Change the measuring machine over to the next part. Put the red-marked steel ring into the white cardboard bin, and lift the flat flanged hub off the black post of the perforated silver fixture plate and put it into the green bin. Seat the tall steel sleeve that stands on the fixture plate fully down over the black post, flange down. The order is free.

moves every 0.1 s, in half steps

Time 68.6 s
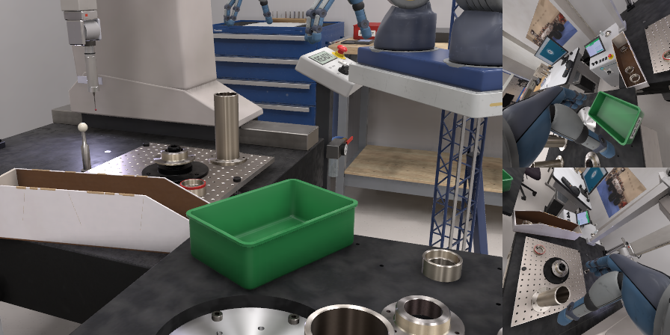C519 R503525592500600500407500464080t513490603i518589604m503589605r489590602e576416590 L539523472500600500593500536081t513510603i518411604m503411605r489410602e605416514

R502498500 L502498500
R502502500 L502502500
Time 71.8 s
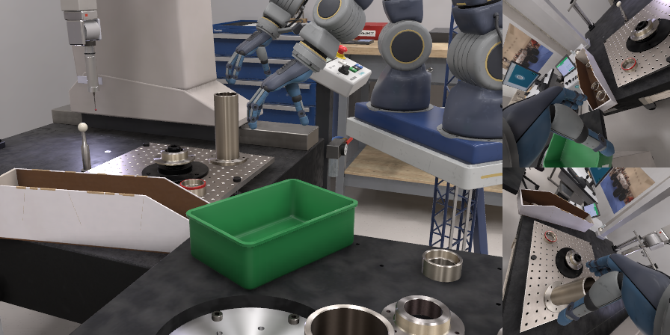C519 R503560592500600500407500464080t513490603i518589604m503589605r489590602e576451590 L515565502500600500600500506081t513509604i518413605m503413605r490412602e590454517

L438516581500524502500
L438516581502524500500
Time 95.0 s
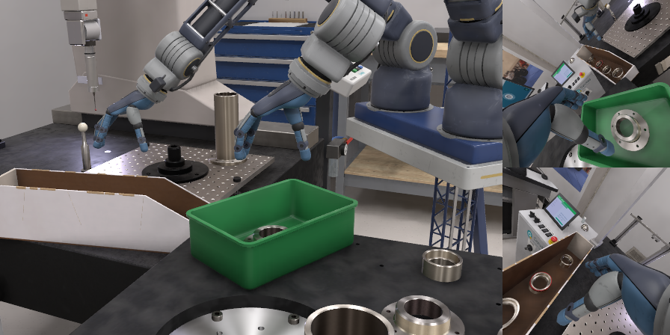C519 R437580517491597476402495518080t513490603i518588605m503590605r489590602e531488549 L513565451500600500597500477081t513508604i518413605m503413606r489412602e579467489

R552478583465506509500e542456495
R552476585467506511500e529462510
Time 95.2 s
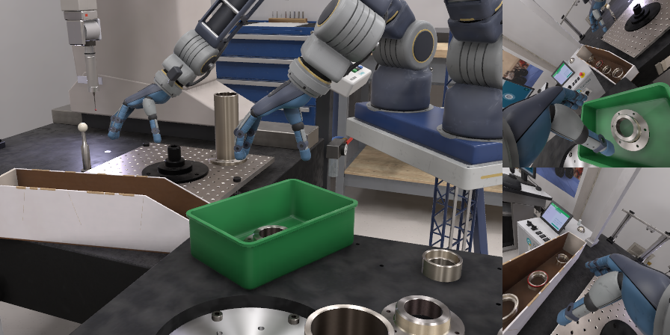C519 R443578526486592463403494522080t513490603i518588605m503590605r489590602e536483548 L513565451500600500597500477081t513508604i518413605m503413606r489412602e579467489

R550476584467508511500
R550478582467508511500
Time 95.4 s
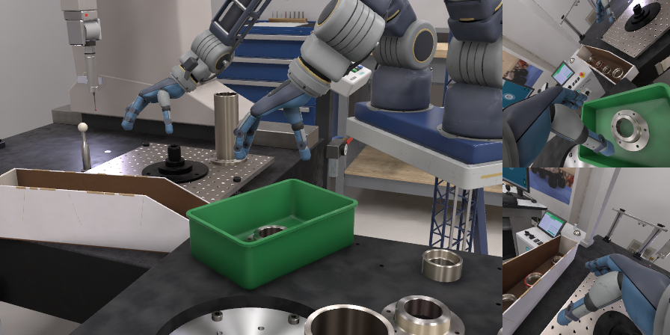C519 R449575537480584450404493526080t513490603i518588605m503590605r489590602e539479551 L512565451500600500597500477081t513508604i518413605m503413606r489412602e579467489

R550480582467506511500
R550478582467506509500
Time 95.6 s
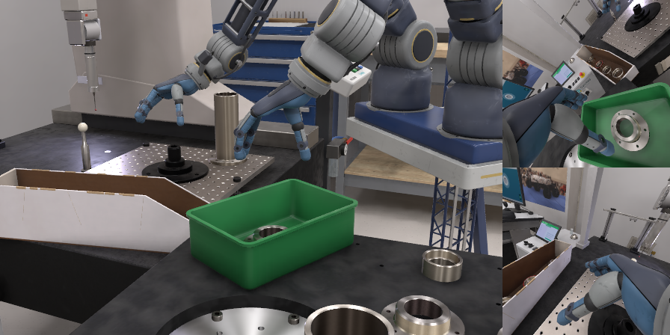C519 R455572546475576440405492530080t513490603i518588605m503590605r489590602e539476555 L512565451500600500597500477081t513508604i518413605m503413606r489412602e579467489

R550478582465506509500
R550478580465506511500
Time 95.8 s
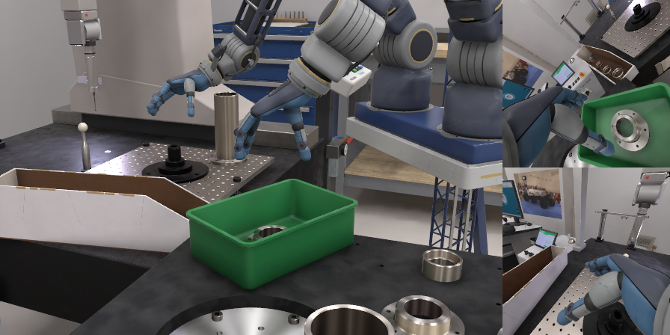C519 R460570555471567432406493533080t513490603i518588605m503590605r489590602e538474561 L513565451500600500597500477081t513508604i518413605m503413606r489412602e579467489

R550480580467506511500
R550480582467506511500
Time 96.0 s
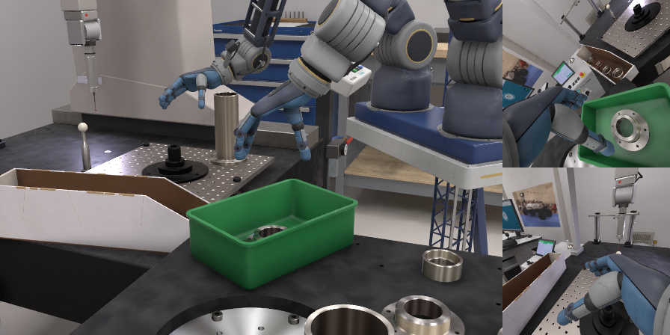C519 R465567563466557425407493537080t513490603i518588605m503590605r489590602e536474568 L513565451500600500597500477081t513508604i518413605m503413606r489412602e579467489

R550480580465506511500
R550480580465506511500
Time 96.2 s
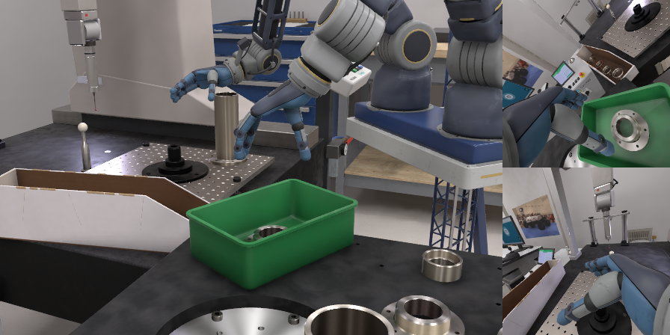C519 R470565572462545419408494540080t513490603i518588605m503590605r489590602e533474575 L512565451500600500597500477081t513508604i518413605m503413606r489412602e579467489

R549480580467506511500
R549480580467506511500
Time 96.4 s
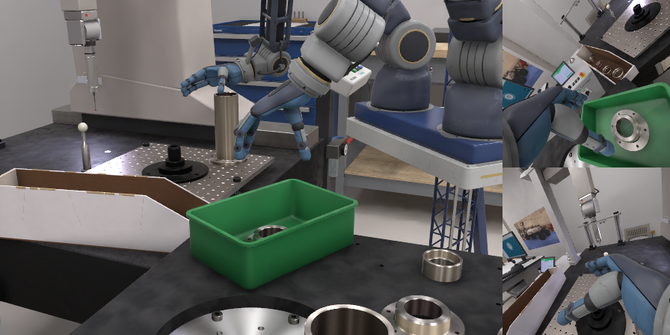C519 R475562581458533415410496543080t513490603i518588605m503590605r489590602e531476582 L512565451500600500597500477081t513508604i518413605m503413606r489412602e579467489

R547480575467506511500
R544480571469506510500
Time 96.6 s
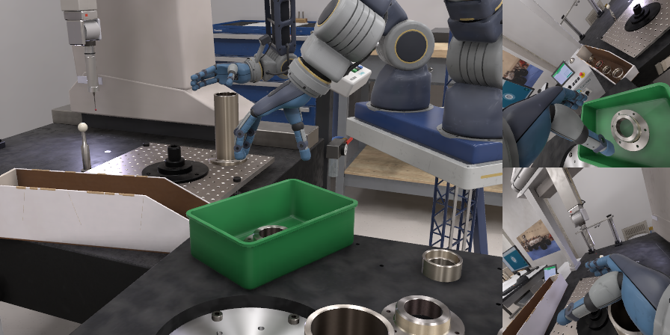C519 R480560589455520413411497546080t513490603i518588605m503590605r489590602e528479590 L512565451500600500597500477081t513508604i518413605m503413606r489412602e579467489

R534486554478504508500
R523492536485502505500
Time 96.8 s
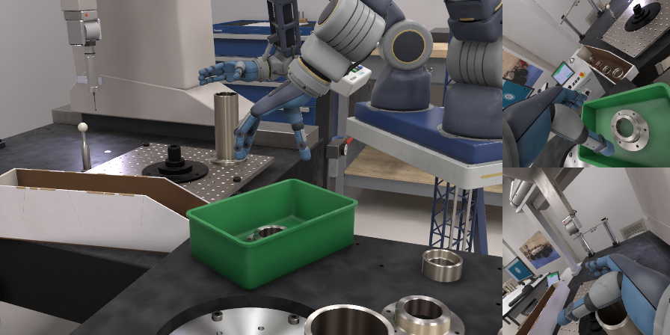C519 R484558596453511413412499548080t513490603i518588605m503590605r489590602e527480596 L512565451500600500597500477081t513508604i518413605m503413606r489412602e579467489

R513496517
hold
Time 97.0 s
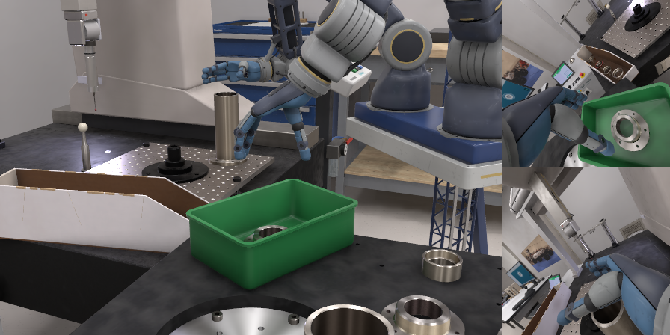C519 R485557598452508412412500548080t513490603i518588605m503590605r489590602e527481599 L512565451500600500597500477081t513508604i518413605m503413606r489412602e579467489

hold
hold
R502512498500500502500e498508520
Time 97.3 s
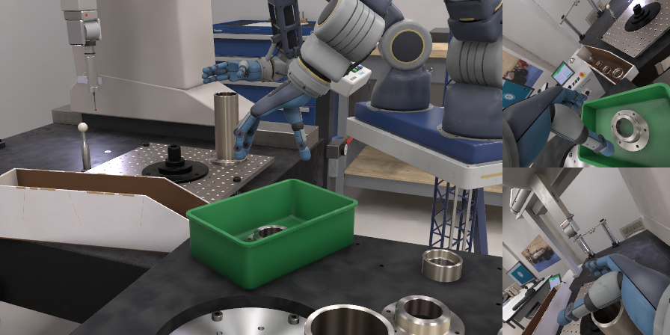C519 R485557598452507412412500548080t513490603i518588605m503590605r489590602e527481599 L512565451500600500597500477081t513508604i518413605m503413606r489412602e579467489

R502530498e492522537
R502552500e481540549
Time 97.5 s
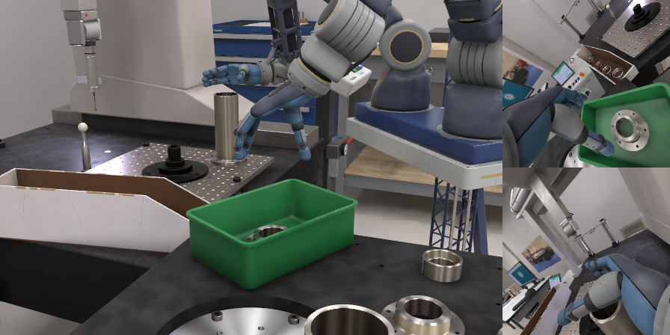C519 R486561598452507412412499548080t513490603i518588605m503590605r489590602e526484603 L512565451500600500597500477081t513508604i518413605m503413606r489412602e579467489

R502568500e475556560
R502572500e478564567
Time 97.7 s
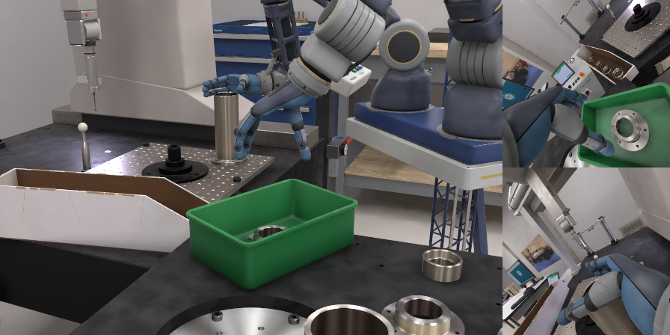C519 R485568598452507412412499548080t513490603i518588605m503590605r489590602e523490609 L512565451500600500597500477081t513508604i518413605m503413606r489412602e579467489

R502568500e483562562
R502552500500502500500e487550540
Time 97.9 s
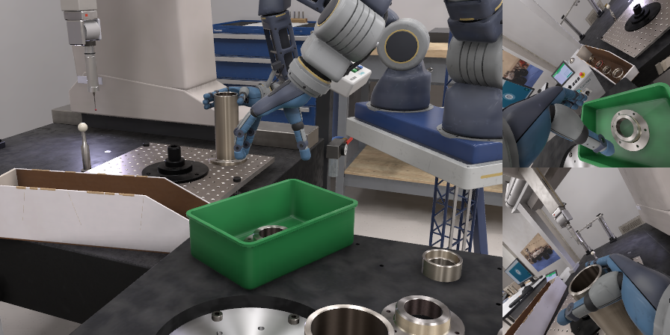C519 R485576598452507412412499548080t513490603i518588605m503590605r489590602e521497616 L512565451500600500597500477081t513508604i518413605m503413606r489412602e579467489

R502534500e494534527
R502516500i499502499e500516518
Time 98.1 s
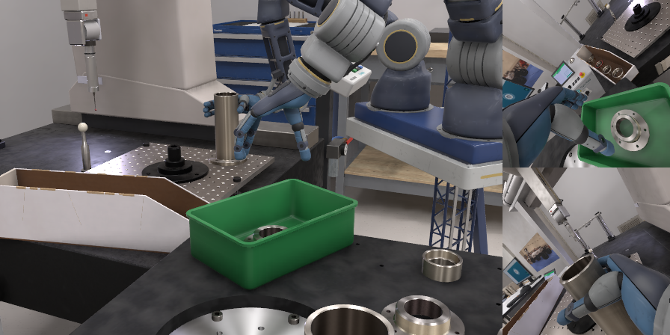C519 R485580598452506413413499549080t513490603i518588605m503590605r489590602e521501620 L512565451500600500597500477081t513508604i518413605m503413606r489412602e579467489

hold
hold
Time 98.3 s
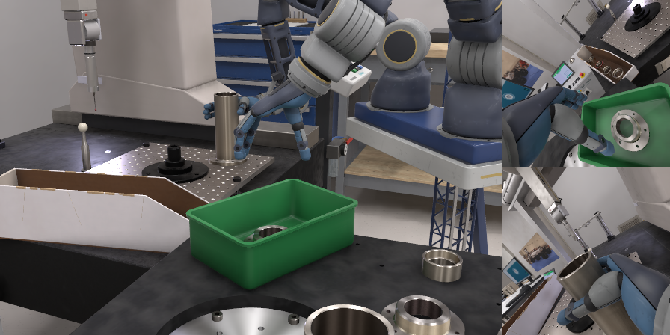C519 R485581598451507413413499549080t513490603i517588605m503590605r489590602e521501621 L512565451500600500597500477081t513508604i518413605m503413606r489412602e579467489

Rt500509501i500501500m501495500r500495500
Ri501500500
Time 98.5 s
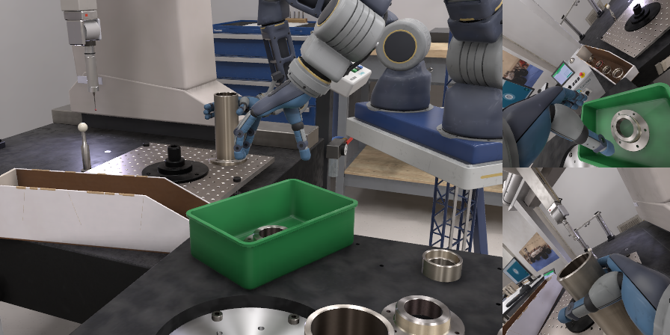C519 R485581598452507413413499549080t513492604i517588605m503589605r489589602e521501621 L512565451500600500597500477081t513508604i518413605m503413606r489412602e579467489

Rt499508501m500495500r500496500
Rt499505500m500495500r500496500
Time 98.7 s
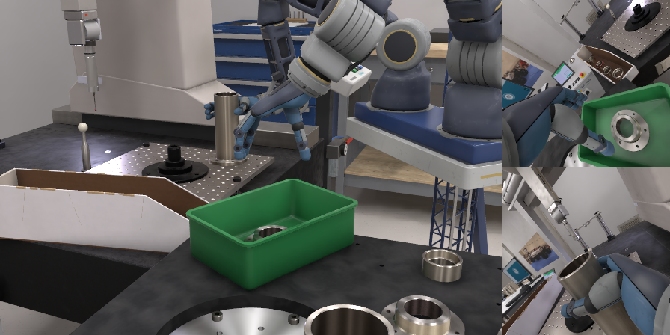C519 R485581598452507413413500549074t513499605i518587605m503585605r489585602e521501621 L512565451500600500597500477081t513508604i518413605m503413606r489412602e579467489

Rt500505500m500495500r500496500
Rt500504500m500495500r500496500
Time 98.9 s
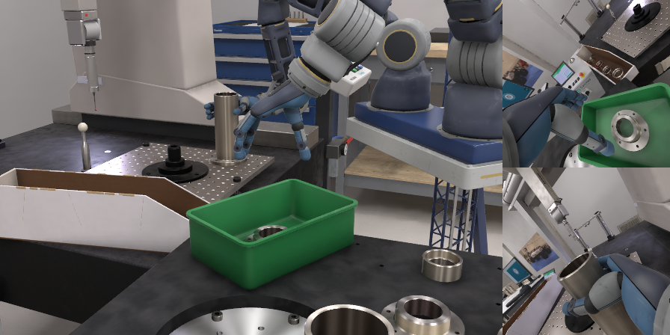C519 R485581598452507413413500549069t513502605i518588605m503581605r489582602e521501620 L512565451500600500597500477081t513508604i518413605m503413606r489412602e579467489

Rt500505500m500495500r500496500
Rt500506500m500495500r500496500
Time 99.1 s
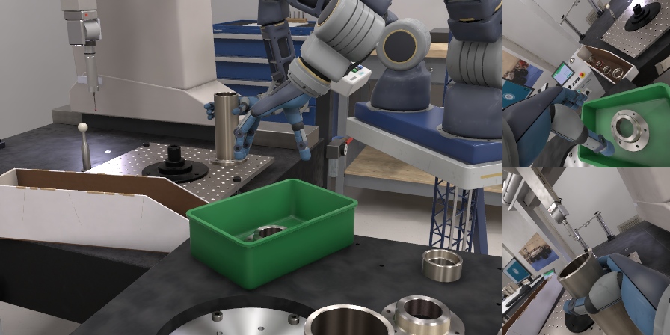C519 R485581598452507413413500549067t513504605i518588605m503579605r489580602e521501620 L512565451500600500597500477081t513508604i518413605m503413606r489412602e579467489

Rt500506500m500495500r500496500
Rt500499500m500495500r500496500
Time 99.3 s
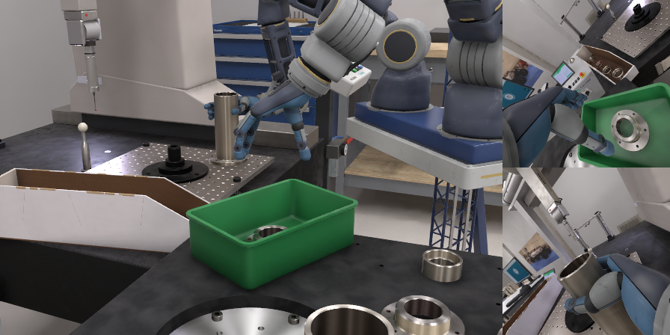C519 R486581598452507413413500549062t513507605i518588605m504575605r489577602e521501620 L512565451500600500597500477081t513508604i518413605m503413606r489412602e579467489

Rt500499500m500495500r500496500
Rm500495500r500496500
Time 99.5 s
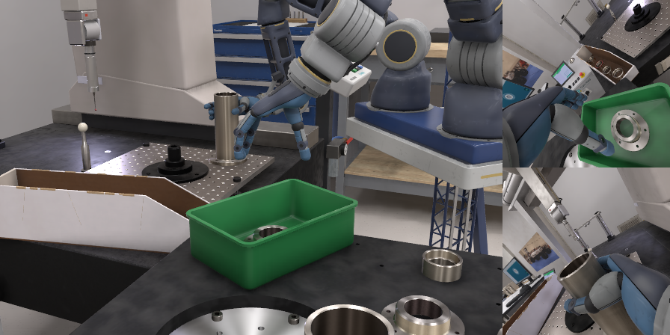C519 R485581598451507413413500549062t513505605i518588605m504572605r489574602e521501620 L512565451500600500597500477081t513508604i518413605m503413606r489412602e579467489

Rm500495500r500495500
Rm500495500r500495500
Rt500507500i499494502m500499500r500500499
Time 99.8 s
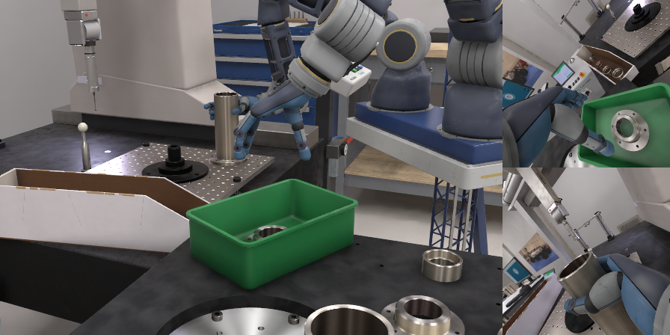C519 R485581598451507413413499549061t513505604i518588605m504570606r489572602e521501620 L512565451500600500597500477081t513508604i518413605m503413606r489412602e579467489

Rt501522498i499486503m500495499r500499500
Rt502536492i499478503m500491498r500498500
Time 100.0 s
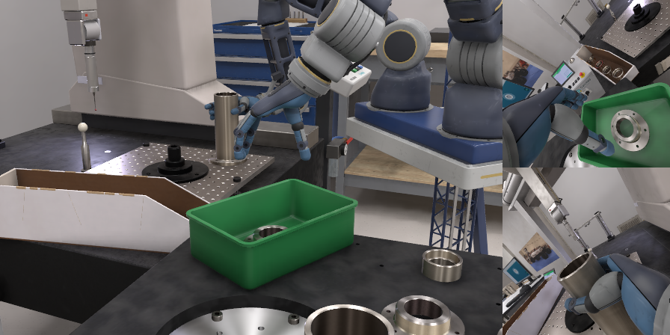C519 R485581598452507413413499549057t513507604i518585606m504570606r489572602e521501620 L512565451500600500597500477081t513508604i518413605m503413606r489412602e579467489

Rt503536490i499480502m500488497r500495500
Rt503536489i500482500m500485496r500492499
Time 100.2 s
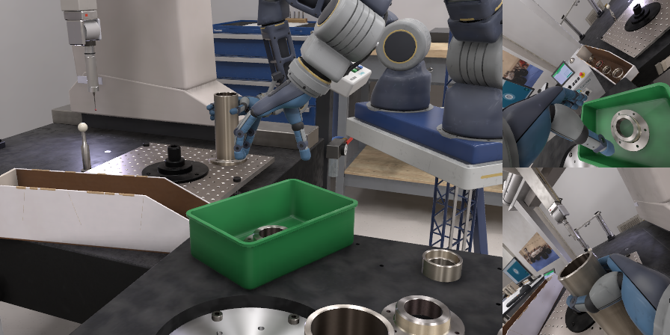C519 R486581597452507413413500548049t513512604i517578607m503569605r489572602e521501620 L512565451500600500597500477081t513508604i518413605m503413606r489412602e579467489

hold
Ri500485500r501492499
Ri500489500
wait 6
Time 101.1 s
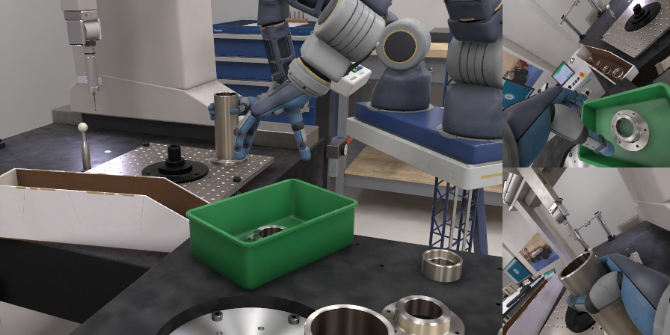C519 R486581597452506413413499549046t513512604i517574606m503568605r490571602e521501620 L512565451500600500597500477081t513508604i518413605m503413606r489412602e579467489

R501486504
R499470504
